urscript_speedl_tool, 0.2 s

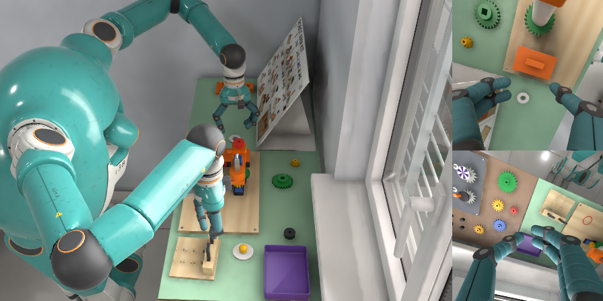R -54 851 753, 0 100 0, -35 0 94, 11, tips 0 -15 145, 12 13 146, -12 14 147. L 6 996 1286, 3 99 -12, -98 1 -19, 60, tips 0 45 145, 12 -32 133, -12 -32 133. Base. Camera 1114, -2 65 76, 100 3 0

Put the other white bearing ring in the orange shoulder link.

speedl(in_tool([0.000, 0.000, 0.000, 0.00, 0.00, 0.00]), a=5) # right
rq_move(232) # right
set_thumb([0.000, 0.000, 0.000]) # right
set_index([0.000, 0.000, 0.000]) # right
set_middle([0.000, 0.000, 0.000]) # right
speedl(in_tool([-0.211, -0.032, 0.100, 0.01, -0.30, -0.26]), a=5) # left
rq_move(153) # left
set_thumb([0.000, -0.035, -0.041]) # left
set_index([0.000, 0.009, -0.011]) # left
set_middle([0.000, 0.009, -0.011]) # left
set_base([0.000, 0.000, 0.00])
